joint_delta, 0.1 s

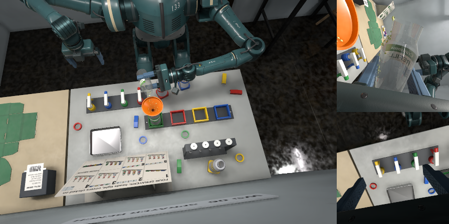R joints 13 112 11 127 -58 96 -142, 287 -346 286, 0 0 -100, 0 100 0, 110. L joints 82 32 -91 113 -18 4 -15, 404 -125 266, 9 -99 -6, -40 -9 91, 49. Torso joints 338. Base. Camera 826 -51 1021, -34 3 -94, 13 99 -1

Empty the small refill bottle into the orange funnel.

L519501485511470485472492 B500500500
